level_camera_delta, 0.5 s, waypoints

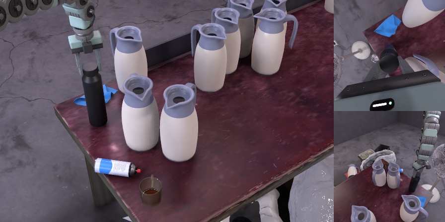R -302 1024 1370, 0 100 0, 95 0 32, 57. Base. Camera 1291, -1 67 74, 100 2 0

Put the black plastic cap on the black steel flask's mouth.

R499508497500520500491 B500500500
